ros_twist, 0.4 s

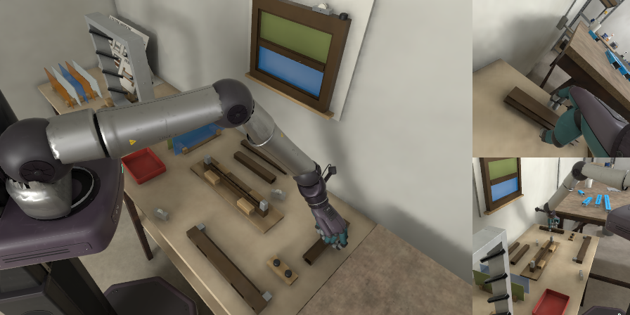R 699 2 30, 0 0 -100, 52 -86 0, 48, tips 15 16 124, 24 78 125, 6 78 125, -10 40 66, -21 39 60. Camera 316 -446 845, 15 72 -68, 98 -20 0

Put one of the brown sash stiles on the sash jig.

twist: {linear: {x: 0.000, y: -0.001, z: -0.017}, angular: {x: 0.00, y: 0.00, z: 0.00}}
gripper: {position: 0.047}
thumb: {thumb_x: 0.000, thumb_y: 0.000, thumb_z: 0.000}
index: {index_x: 0.000, index_y: 0.000, index_z: 0.000}
middle: {middle_x: 0.000, middle_y: 0.000, middle_z: 0.000}
ring: {ring_x: 0.000, ring_y: 0.000, ring_z: 0.000}
little: {little_x: 0.000, little_y: 0.000, little_z: 0.000}
